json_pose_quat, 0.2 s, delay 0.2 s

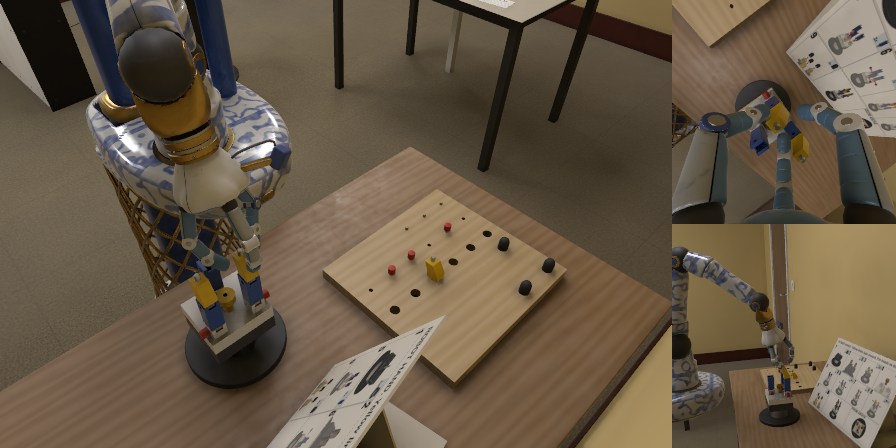R 460 -134 213, 31 4 -95, 44 -89 11, 37, tips 0 -27 146, 23 13 147, -23 13 147. Base. Camera 873 -322 704, -54 45 -71, 66 75 -2
{"arm": {"position": [0.460, -0.134, 0.213], "rotation": [0.019, 0.959, 0.235, 0.159], "gripper": 0.037, "thumb": [0.000, -0.027, 0.146], "index": [0.023, 0.013, 0.147], "middle": [-0.023, 0.013, 0.147]}, "base": [0.000, 0.000, 0.000]}

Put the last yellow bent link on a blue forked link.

{"arm": {"position": [0.474, -0.092, 0.250], "rotation": [0.045, 0.911, 0.383, 0.149], "gripper": 0.034, "thumb": [0.000, -0.025, 0.146], "index": [0.021, 0.013, 0.147], "middle": [-0.022, 0.012, 0.147]}}
